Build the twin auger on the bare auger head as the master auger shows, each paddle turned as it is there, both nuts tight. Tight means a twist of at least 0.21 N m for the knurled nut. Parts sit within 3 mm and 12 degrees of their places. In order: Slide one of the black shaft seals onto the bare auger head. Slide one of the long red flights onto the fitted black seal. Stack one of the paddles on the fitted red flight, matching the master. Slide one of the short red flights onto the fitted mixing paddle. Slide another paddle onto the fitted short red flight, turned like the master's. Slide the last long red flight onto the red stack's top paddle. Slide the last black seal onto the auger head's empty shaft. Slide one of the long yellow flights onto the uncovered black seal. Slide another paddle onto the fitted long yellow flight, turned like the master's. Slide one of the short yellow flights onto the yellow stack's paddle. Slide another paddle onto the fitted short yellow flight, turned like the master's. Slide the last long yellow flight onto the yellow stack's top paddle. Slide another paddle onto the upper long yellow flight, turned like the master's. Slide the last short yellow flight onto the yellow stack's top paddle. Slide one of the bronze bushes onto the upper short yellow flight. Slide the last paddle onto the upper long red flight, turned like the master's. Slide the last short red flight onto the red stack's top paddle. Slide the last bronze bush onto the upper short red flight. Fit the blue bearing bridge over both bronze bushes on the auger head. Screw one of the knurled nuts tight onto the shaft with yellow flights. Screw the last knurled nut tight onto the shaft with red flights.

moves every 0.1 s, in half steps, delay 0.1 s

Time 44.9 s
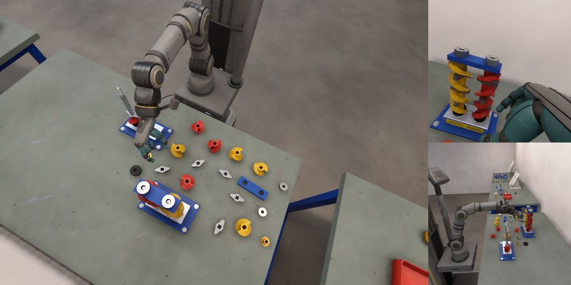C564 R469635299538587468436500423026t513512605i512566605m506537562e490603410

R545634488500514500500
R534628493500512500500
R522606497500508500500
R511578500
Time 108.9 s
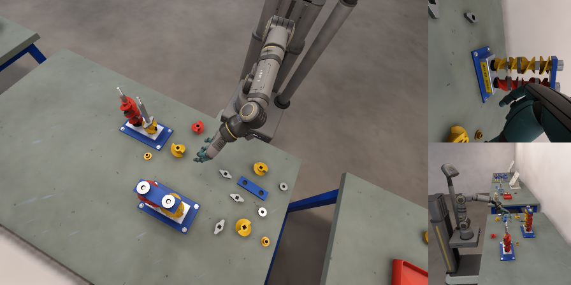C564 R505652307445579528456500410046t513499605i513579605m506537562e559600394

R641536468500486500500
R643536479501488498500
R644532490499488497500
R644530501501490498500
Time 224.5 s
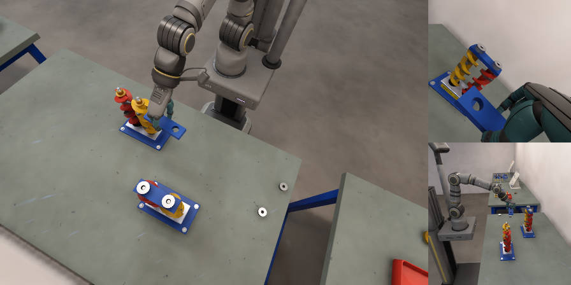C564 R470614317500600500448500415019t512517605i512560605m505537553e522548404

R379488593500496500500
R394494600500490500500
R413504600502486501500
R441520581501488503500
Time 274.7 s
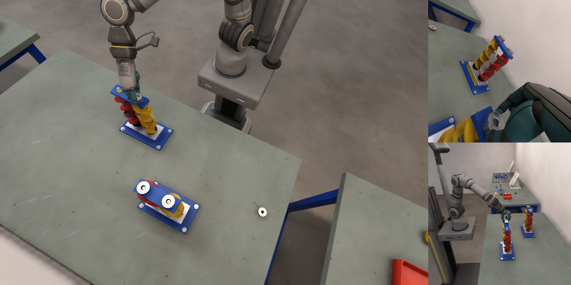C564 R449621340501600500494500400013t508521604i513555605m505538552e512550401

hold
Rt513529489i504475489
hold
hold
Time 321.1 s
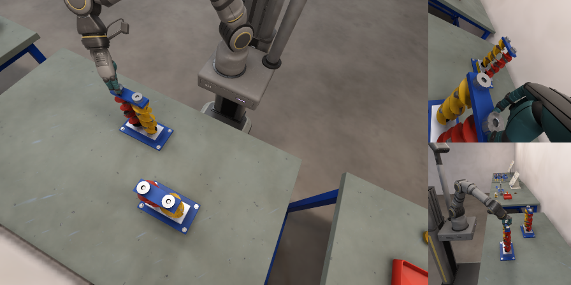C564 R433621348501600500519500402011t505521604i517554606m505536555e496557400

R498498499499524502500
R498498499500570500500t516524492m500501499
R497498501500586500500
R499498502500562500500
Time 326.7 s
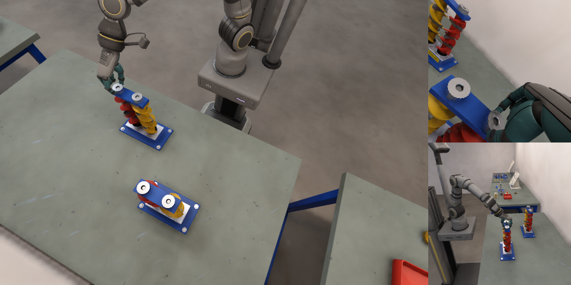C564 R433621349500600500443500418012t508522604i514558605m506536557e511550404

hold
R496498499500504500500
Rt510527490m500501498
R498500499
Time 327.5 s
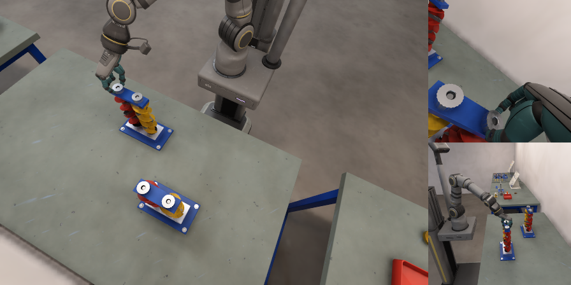C564 R433621349500600500431500428013t509521604i514557605m506537553e514549404

hold
hold
hold
R501500496500518500500t513528489i499476490
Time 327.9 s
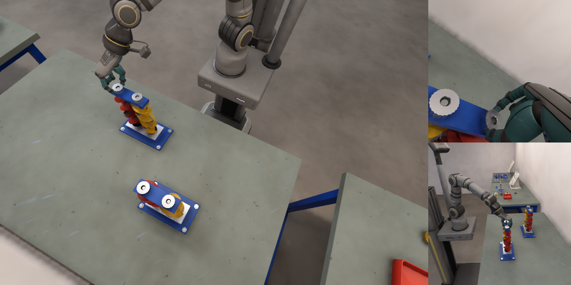C564 R432621349500600500423500437012t509522604i518556605m506538553e515549404

R501500498500532500500
R501500496500532500500
R499500497t514528489
hold
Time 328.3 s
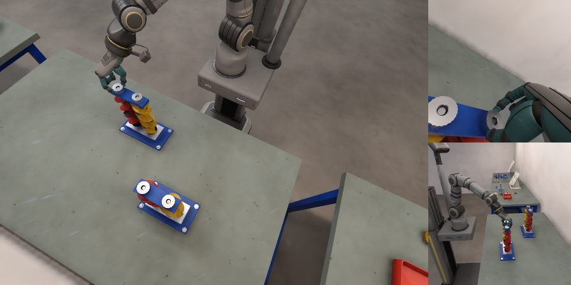C564 R433621349500600499414500449012t508522604i518556605m506538553e516549404

Rt516528489i499476490
hold
R498500499500504500500t517527488
R499500497500518500500i498475489
R501500498500532500500
R499500497500530500500
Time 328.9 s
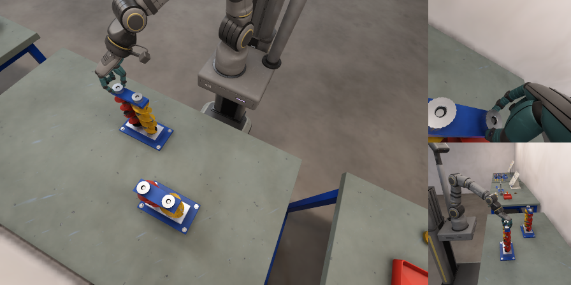C564 R432621349500600499413500451012t510522604i519556605m506538553e516549404

R498500499502520501500i501477490
hold
Rt515527489i497475489
Rt512527489i489474487
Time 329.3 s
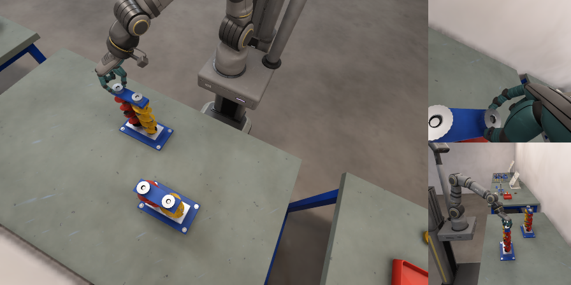C564 R432621350500600500407500464011t514522604i528553604m506538553e517549403

Rt509521493i491479491
Rt507507499i502489497
R500500500498500499500t505500500i511498500
Rt506499500i511499500
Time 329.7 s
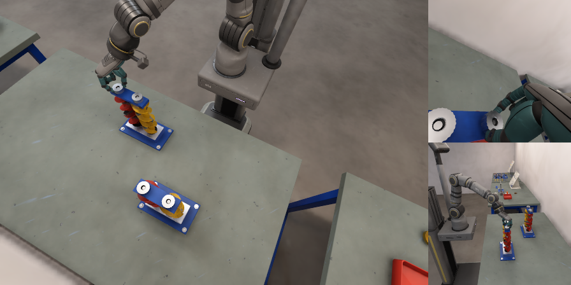C564 R432621349500600500407500463013t509521604i519556605m506538553e517549403

R501500496500496500500t504499500i506501500
R503500497503476499500t503498500i503502500
R503500499501450498500t501492500i500508501m500499503
R501500503501432498500t500490500i495512501m500499506
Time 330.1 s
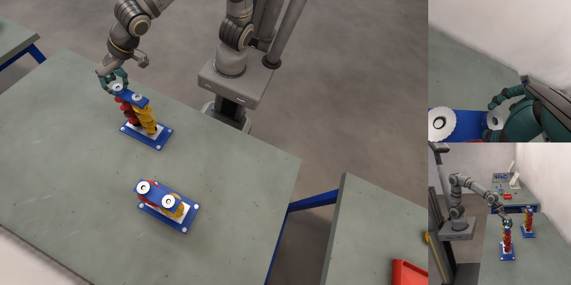C564 R433621349500600500410500456017t514518604i528557605m506538553e517549404

R497500501500428500500t499493500i490511500m500498506
R498500499499448502500i490506500m500500505
Ri491501499m500500504
Ri495500500
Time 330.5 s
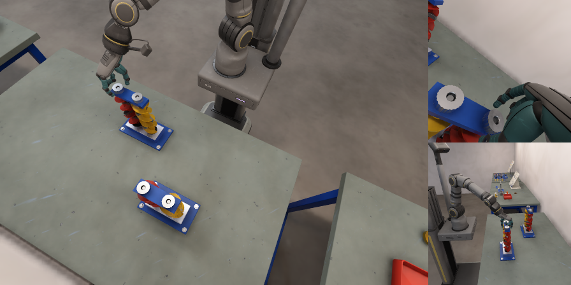C564 R433621349500600501431501428029t513510604i520568606m506536559e514549404

Ri496500500
R498500499
Rt499504500i498498499
Rt499506500i499495499
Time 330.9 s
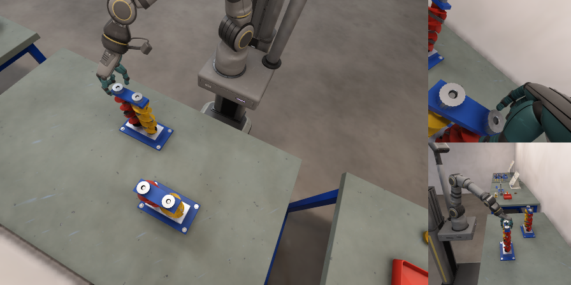C564 R433621349500600500433500426030t513510604i513569606m506537562e514549404

Rt500505500i500495500
Rt500504500i500495500
Rt500504500i500496500
Ri500495500
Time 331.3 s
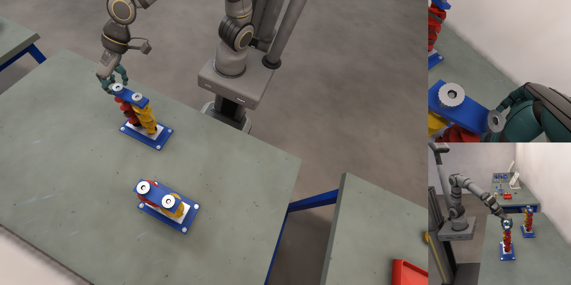C564 R433621349500600500433500426022t513515604i513563605m506537562e514549404

Rt500504500
Rt500504500i500496500
Rt500504500i500501500
Rt500504500
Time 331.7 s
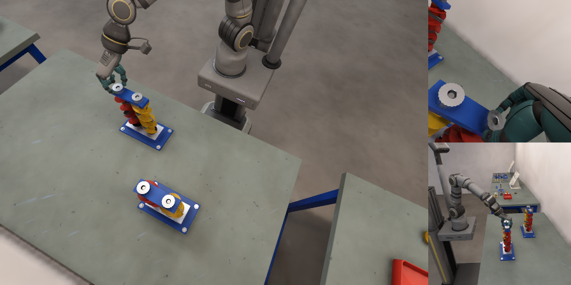C564 R433621349500600500433500426016t513519604i513560605m506537562e514549404

Ri500495499
Rt501513496i502484496m500500498
Rt502523492i503475492m500500497
Rt502526490i504473490
R500498500500504500500t503527490i505473490m500500497
R500500500501530498500
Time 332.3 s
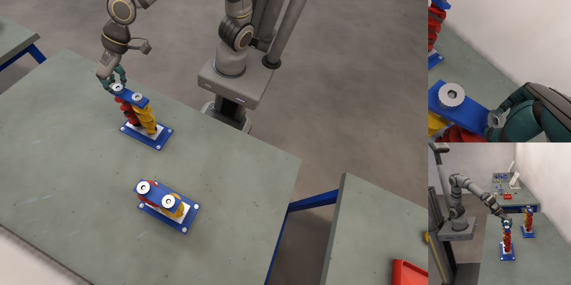C564 R433621349500600500433500426012t513522604i515558605m506537559e514549404

R501500498501558498500i502473489m500500497
R499500497500572500500
R496498499499552502500
R496498501499526502500t508526489m500500498
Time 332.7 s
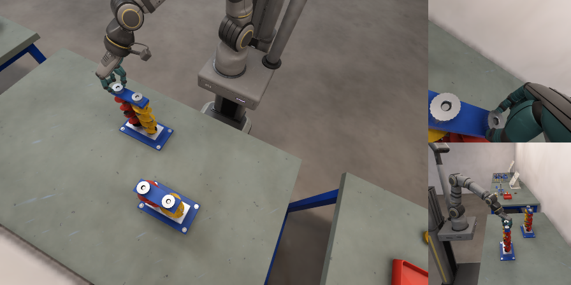C564 R433621348501600500416501446011t509523604i514557605m506537556e516549404

hold
Rt512527490m500500498
hold
R497498501500506500500
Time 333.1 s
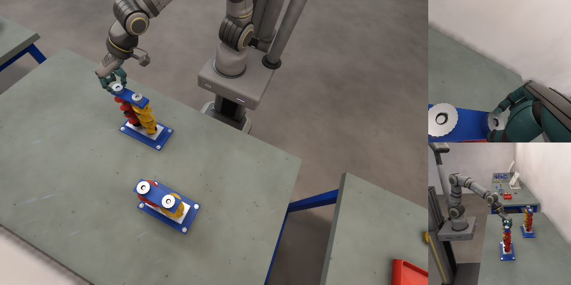C564 R433621348500600500411500455011t507522604i515556605m506537554e517549404

R497498501500522500500t513528489i502476490m500501499
R497498503500534500500
R497498501500528500500
R497498501500516500500t514528489i499475489
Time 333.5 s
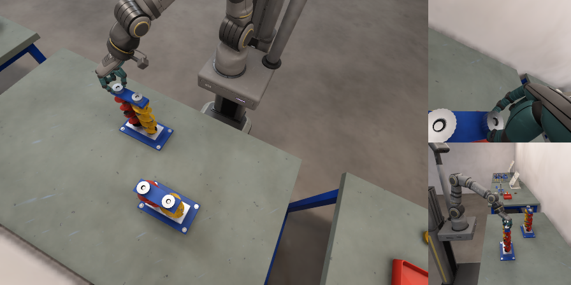C564 R433621349500600500406500467011t507522604i518555605m506538553e517549403

hold
Rt516528489i498475489
hold
R498498499500506500500t517528488i498475488
R500500500500522500500
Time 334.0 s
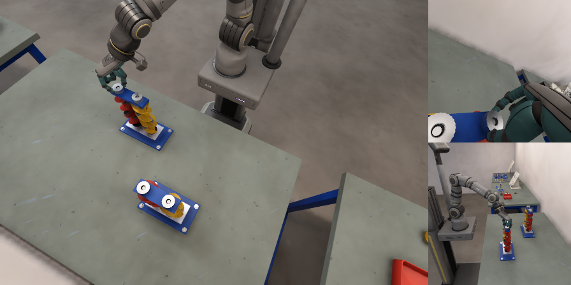C564 R433621349500600500405500470011t507522604i518555605m506538553e517549403

R499500502500534500500t519529488i500476489
R499498502500530500500
hold
hold
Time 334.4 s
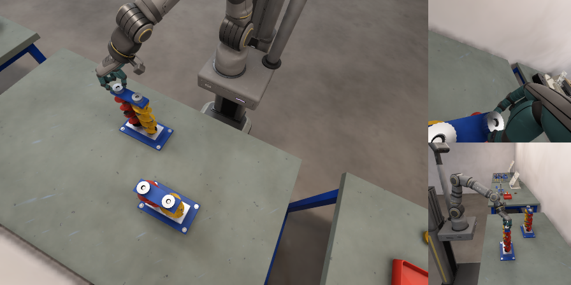C564 R432621348500600499402499483012t505522604i515556605m506538553e517549401

hold
R501500503501522498500
R501500503501536498500
R501498504501536498500
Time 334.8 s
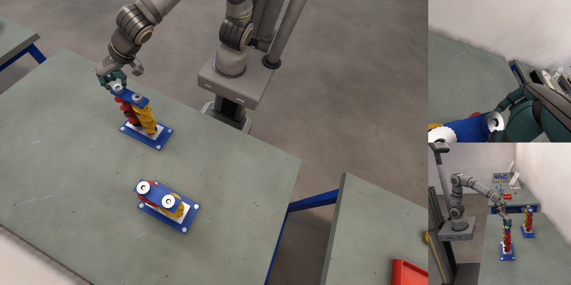C564 R432621348500600499401500489012t504522603i515556605m506538553e517549401

R501498504
R502498494t519528488i503478491
hold
Ri500476490
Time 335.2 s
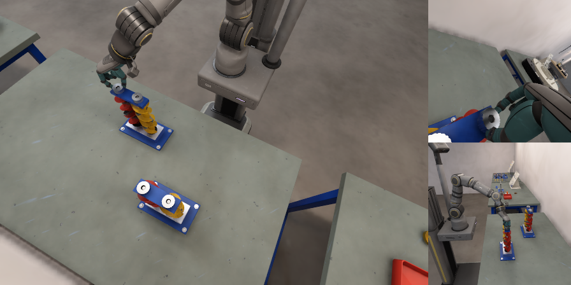C564 R432621351500600500400500501010t511523604i521555605m506538553e516549400

Rt502520493i494481492
Rt499507498i496492498
R502500484500498500500t501499500i502500500
R502500488t503499500i502501500
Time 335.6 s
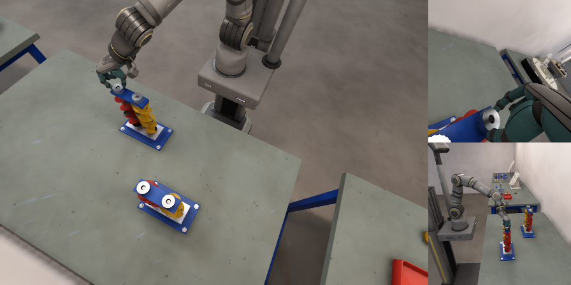C564 R432621350500600500400500502011t508522604i519555605m506538553e516549399

R503500491500494500500t504499500i502502500
R503500492500466500500t504499500i501501500
R505500493499434497500t505493500i499507500m500499503
R503502497501410498500t505488500i497514500m500499506
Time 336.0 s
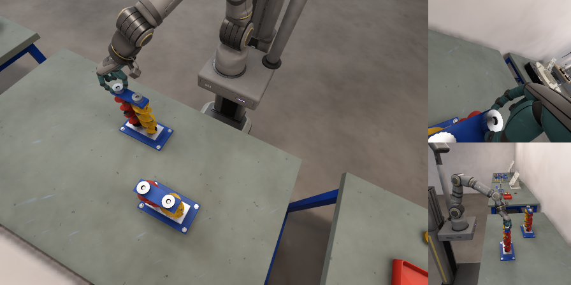C564 R433621349500600500400500491016t510519604i522558605m506538553e516549400

R500500500500406500500t502490500i495511500m500499506
R498500499499406502500t501495501i494505500m500500505
R498498499497416501500t500500501i495499500m500500504
R498498499497442501500t500501500
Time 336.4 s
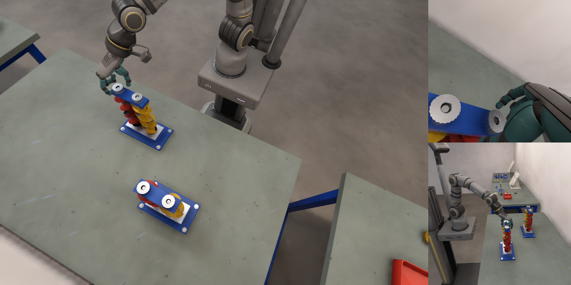C564 R433621349500600501421501439032t513509604i516570606m506536560e516549404

Ri498499500
R499498497498492499500
hold
hold
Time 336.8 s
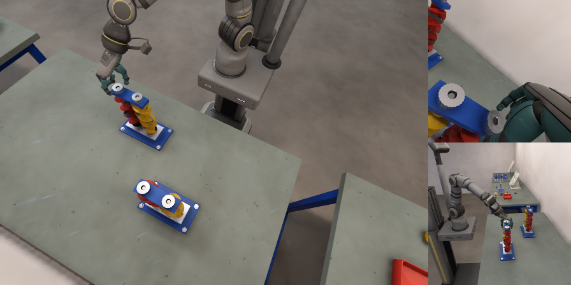C564 R433621349500600500433500426030t513510604i513569606m506536562e514549404

Rt500503500i500497500
Rt500505500i500495500
hold
Rt500504500i500495500
Rt500504500i500494500
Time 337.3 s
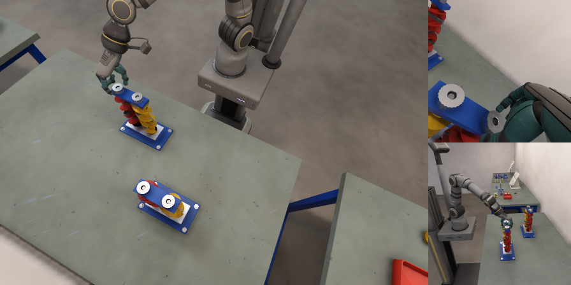C564 R433621349500600500433500426024t513514604i513565606m506536562e514549404

Ri500494500
Rt500504500i500494500
Ri500498499
Rt500504500i500499499
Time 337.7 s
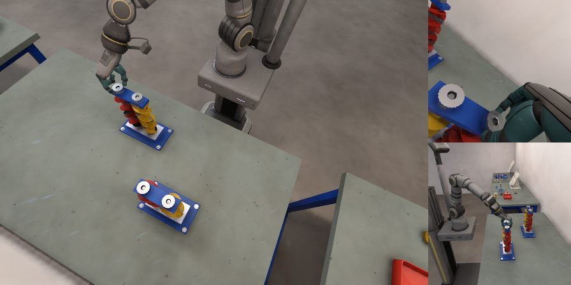C564 R433621348500600500433500426017t513517604i513559606m506536562e514549404

Rt500504500
R500500500t499504500i499500500
Rt500505499i501493499
Rt501515495i503482495m500500498
Rt502525491i504473490m500500497
R500500500500506500500t502526490i504473489
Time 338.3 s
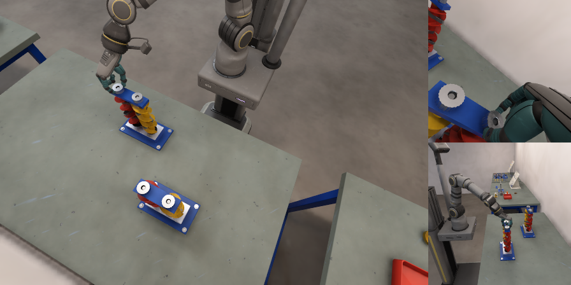C564 R433621349500600500433500426013t513522604i514558605m506536561e514549404

R500500500501532498500i502473489m500500497
R501500498501562498500
R496500499500572500500m500500497
R496498499499550502500t505525491
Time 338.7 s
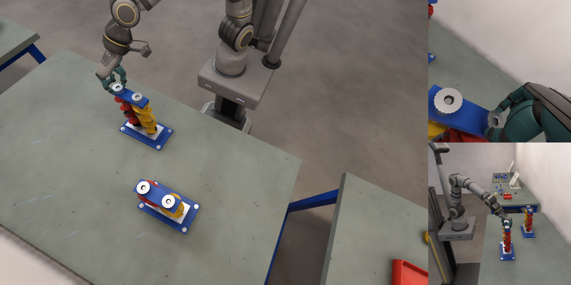C564 R433621349501600500422501438011t511523604i515557605m506537558e515549404

Rt509526490m500500497
hold
hold
R497500501500518500500t512527490m500501498
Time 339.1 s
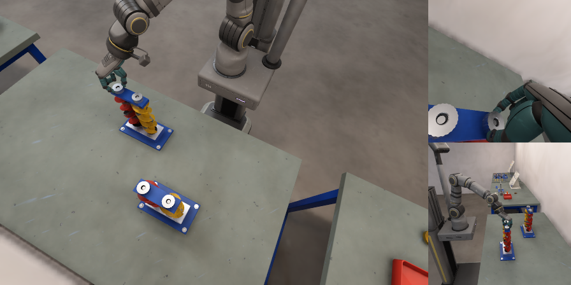C564 R433621348500600500410500456011t507522604i516556605m506537555e517549404

R497500501500532500500
R497500501500532500500
Rt514527489
R497498503
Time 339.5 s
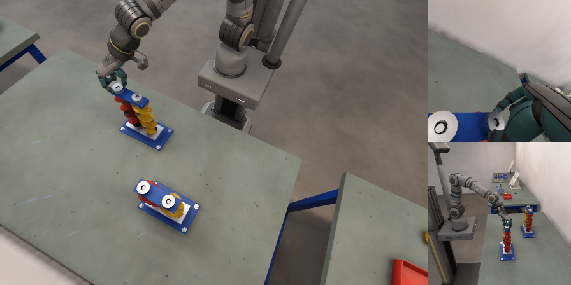C564 R433621348500600499405500467011t506522603i517555605m506538553e517549403

Rt517527489
hold
Rt513521493i500479491
Rt505507499i499493498
Rt499500500i499501500
Rt500499500i499502500
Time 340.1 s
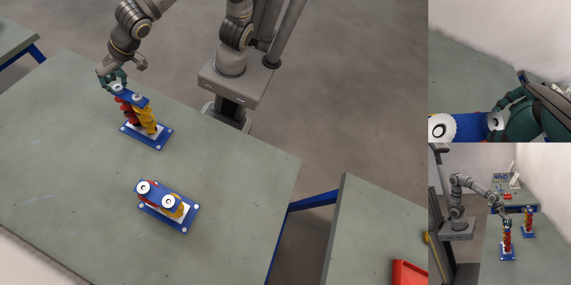C564 R433621348500600499405500470012t506521604i518556605m506538553e517549403

Rt500499500i500502500
Rt500498500i500502500
Rt501493500i499505500m500500501
Rt504488500i498512500m500499505
Rt505490500i497510500
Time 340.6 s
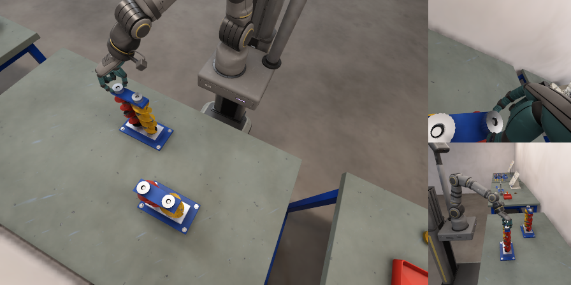C564 R432621349500600500405500470018t506518604i517560605m506538553e517549403

Rt505495501i497506500m500500505
Rm499500505
Rt502500500
Ri499500500m500500503
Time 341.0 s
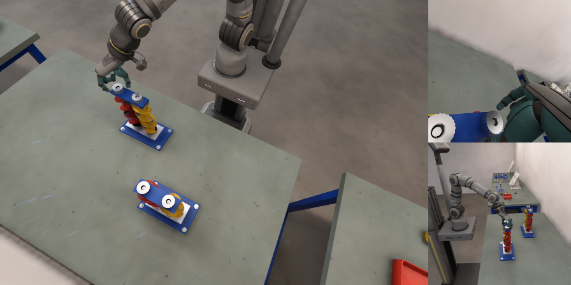C564 R433621349500600500405500470031t511509605i514570605m506537559e517549403

Rt501500500
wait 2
R500476500t501494500i500506500
R502450501t500494500
R511420504500496500500t500495500
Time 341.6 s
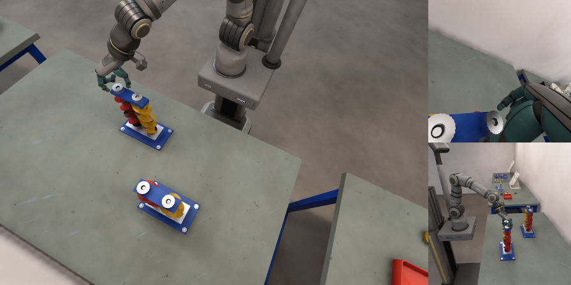C564 R433620349500600500405500470033t513508605i513571606m505537562e517549403

R524406509500490500500
R544402518500480500500
R558408523501472498500
R558426523501474498500
